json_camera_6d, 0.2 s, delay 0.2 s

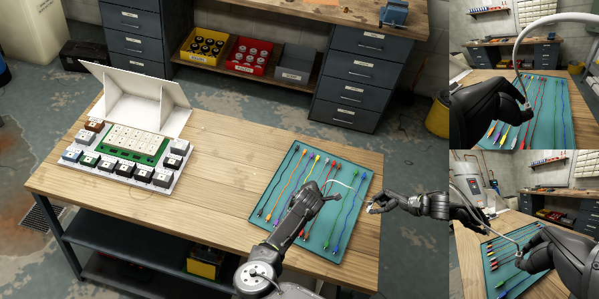R 454 183 1230, -73 55 41, -19 -74 65, 1, tips 13 29 105, 13 49 106, 6 37 55, -9 36 48, -18 34 44. L 301 154 1245, 52 48 70, 20 74 -65, 2, tips 13 -28 104, 13 -47 105, 5 -38 53, -9 -36 47, -18 -35 43. Base. Camera 1214, 5 -67 -74
{"right": {"position": [0.454, 0.183, 1.230], "rotation": [-0.658, -0.392, -0.643, -0.195, -0.737, 0.648], "gripper": 0.001, "thumb": [0.013, 0.029, 0.105], "index": [0.013, 0.049, 0.106], "middle": [0.006, 0.037, 0.055], "ring": [-0.009, 0.036, 0.048], "little": [-0.018, 0.034, 0.044]}, "left": {"position": [0.301, 0.154, 1.245], "rotation": [0.830, -0.477, -0.289, 0.197, 0.735, -0.649], "gripper": 0.002, "thumb": [0.013, -0.028, 0.104], "index": [0.013, -0.047, 0.105], "middle": [0.005, -0.038, 0.053], "ring": [-0.009, -0.036, 0.047], "little": [-0.018, -0.035, 0.043]}, "base": [0.000, 0.000, 0.000]}

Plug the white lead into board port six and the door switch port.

{"right": {"position": [0.453, 0.182, 1.230], "rotation": [-0.658, -0.392, -0.643, -0.195, -0.736, 0.648], "gripper": 0.000, "thumb": [0.013, 0.036, 0.103], "index": [0.014, 0.041, 0.103], "middle": [0.006, 0.037, 0.055], "ring": [-0.009, 0.036, 0.048], "little": [-0.018, 0.034, 0.045]}, "left": {"position": [0.301, 0.154, 1.246], "rotation": [0.830, -0.478, -0.289, 0.197, 0.735, -0.649], "gripper": 0.000, "thumb": [0.015, -0.043, 0.099], "index": [0.016, -0.034, 0.100], "middle": [0.005, -0.038, 0.053], "ring": [-0.009, -0.035, 0.047], "little": [-0.018, -0.035, 0.042]}, "base": [0.029, 0.112, -0.221]}
